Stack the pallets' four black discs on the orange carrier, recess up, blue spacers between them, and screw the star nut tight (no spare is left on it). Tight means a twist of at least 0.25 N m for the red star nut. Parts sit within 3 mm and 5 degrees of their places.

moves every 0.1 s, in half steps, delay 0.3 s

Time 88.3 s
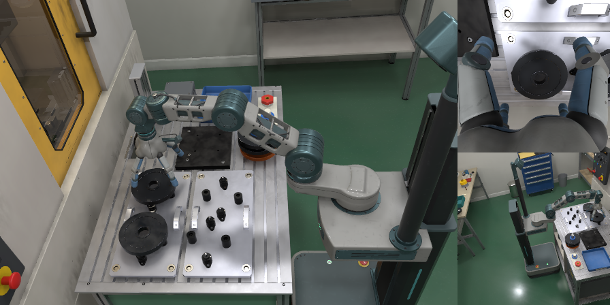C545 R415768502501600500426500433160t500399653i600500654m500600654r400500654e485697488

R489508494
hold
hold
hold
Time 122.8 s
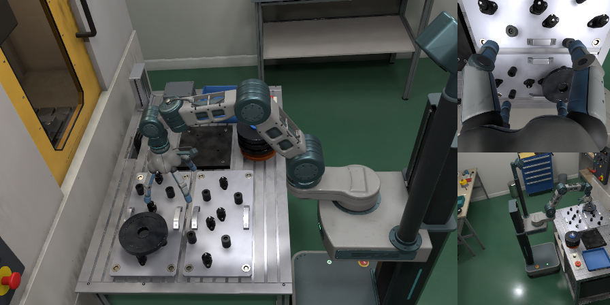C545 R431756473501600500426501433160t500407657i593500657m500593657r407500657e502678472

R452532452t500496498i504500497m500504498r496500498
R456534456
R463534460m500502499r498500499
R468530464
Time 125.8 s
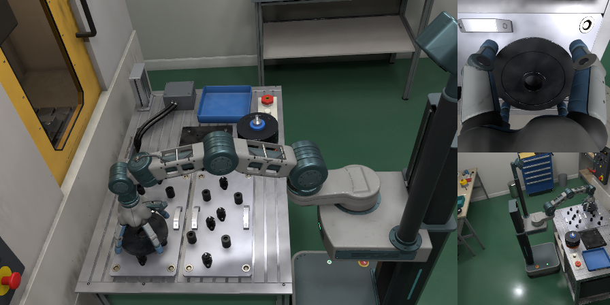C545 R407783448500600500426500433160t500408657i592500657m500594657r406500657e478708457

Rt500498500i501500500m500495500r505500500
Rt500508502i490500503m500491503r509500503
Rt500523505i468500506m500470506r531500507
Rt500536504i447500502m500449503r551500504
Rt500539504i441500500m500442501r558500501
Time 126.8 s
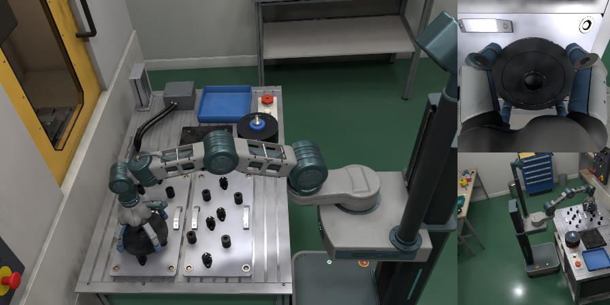C545 R407783448500600500426500433154t500413658i587500658m500586658r413500658e478707457

R500468500
R501454501
R504442504
R510438510
R517440517i442501500r557501501
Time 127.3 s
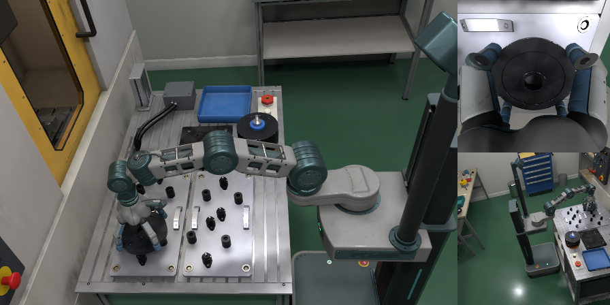C545 R407781448500600500426500433154t500413658i586500658m500586658r413500658e478707457

R531450531i442501500r557501501
R544462544i442502500r557502501
R551470551i442502500r557502501
R552476553i442502500m499443501r557502501
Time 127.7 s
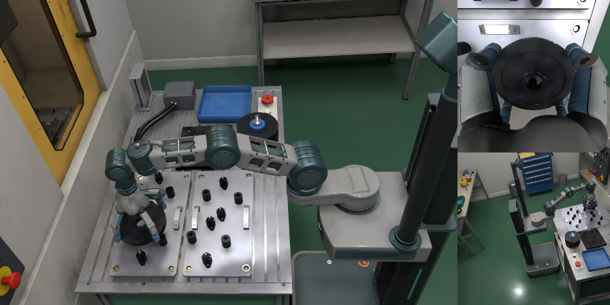C545 R408769450500600500426500433154t500413658i586500658m500586658r413500658e480702458

R553480554i442502500m499443501r557502501
R553482557i442502500m499443501r557502501
R552480558i442502500m499443501r557502501
R552478555i442502500m499443501r557502501
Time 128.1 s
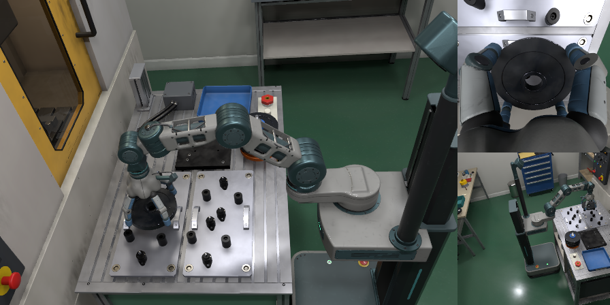C545 R418764460500600500426499433154t500413658i586500658m500586658r413500658e490688465

R552476555i442502500m499443500r557502501
R553478557i442502500m499443500r557503501
R553478560i442503500m499443500r557503501
R555476558i442503500m499443501r557503501
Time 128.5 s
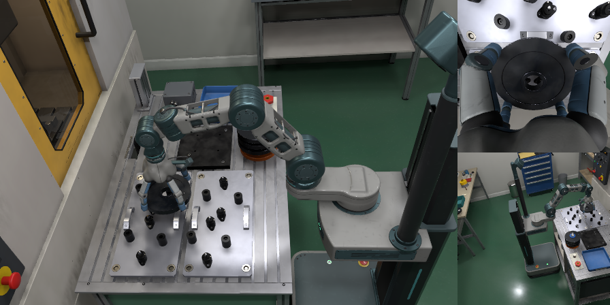C545 R429761473499600500426499433154t500413658i586500658m500586658r413500658e500679472

R553476557i442503500m499443501r557503501
R552476555i442503500m499443501r557503501
R551478554i442503500m499443500r557503501
R551478554i442503500m499443500r557503501
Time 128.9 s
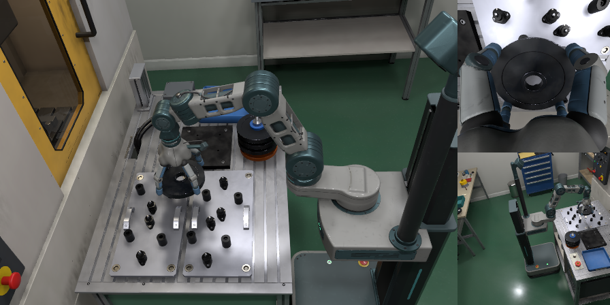C545 R441758485500600500426499433154t500413658i586500658m500586658r413500658e511673478

R552478555t500539504i442503500m498443501r557503501
R551478557i442503500m498443501r557504501
R552480555i442504500m498443500r557504501
R552480555i442504500m498443500r556504501
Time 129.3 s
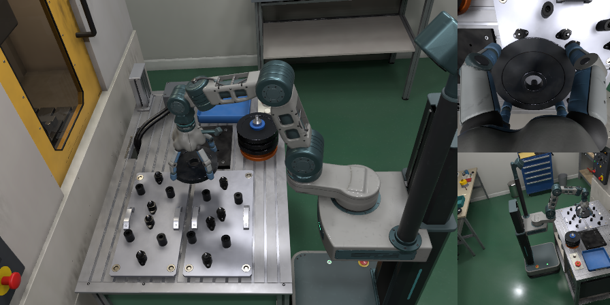C545 R452754497500600500426499433154t500413658i586500658m500586658r413500658e520670482

R553480554i442504500m498443500r556504501
R553480554i442504500m498443500r556504501
R552480553i442504500m498443500r557504501
R551482554i442504500m498443500r557504501
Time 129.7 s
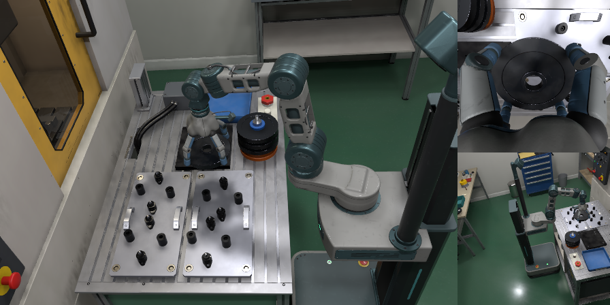C545 R463751509500600500426499433154t500413658i586500658m500586658r413500658e529668486

R552486555i442504500m498443500r557504501
R552488555i442504500m498443500r557504501
R552488555i442504500m498443500r557504501
R552490555i442504500m498443500r557504501
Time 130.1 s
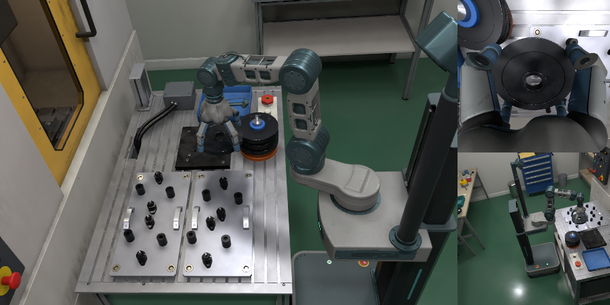C545 R474748521500600500426500433154t500413658i586500658m500586658r413500658e537667489

R552490555i442504500m498443500r557504501
R552492555t500538504i442504500m498443500r557504501
R549494555i442504500m498443500r557505501
R548494554i442505500m498443500r557505501
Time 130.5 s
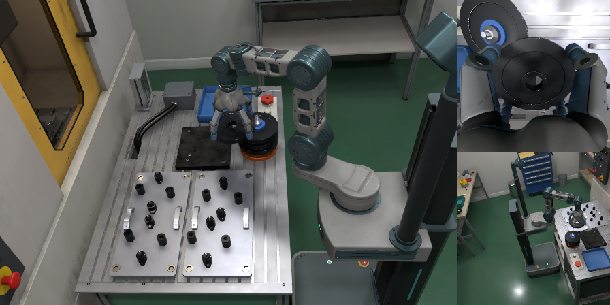C545 R485747533500600500426500433154t500413658i586500658m500586658r413500658e543667493

R545494548i442505500m498443500r557505501
R544496541i442505500m498443500r557505501
R538504536i442505500m498443500r557505501
R530512530i442505500m498443500r557505501
